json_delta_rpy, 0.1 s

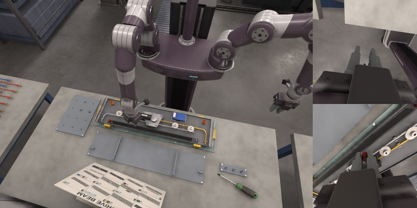R 383 -191 122, -1 -1 -100, -50 -86 1, 15. L 164 531 161, -1 0 -100, -5 -100 0, 24. Base. Camera 744 38 1015, -48 -14 -87, -23 97 -2

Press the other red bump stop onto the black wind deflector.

{"right": {"position": {"x": 0.4, "y": 24.6, "z": 0.8}, "rotation": {"roll": -0.4, "pitch": -0.3, "yaw": -1.8}, "grip": 0.00}}
